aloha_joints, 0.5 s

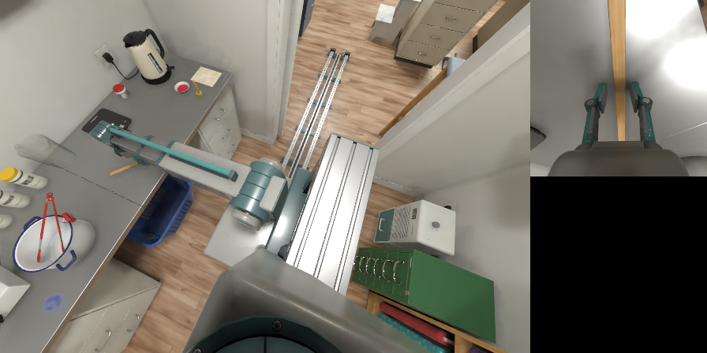R joints 0 81 83 129 0 -81 -52, 713 -6 15, 0 0 -100, -78 62 0, 38. Torso joints 712. Base. Camera -22 119 825, 15 -33 -93, -92 -40 0
[0.008, 1.409, 0.083, 0.129, -0.003, -1.407, -0.905, 0.39, 0.712, 0.000, 0.000, 0.000]

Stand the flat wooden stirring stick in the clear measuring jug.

[0.008, 1.407, 0.082, 0.129, -0.003, -1.406, -0.905, 0.00, 0.712, 0.000, 0.000, 0.000]
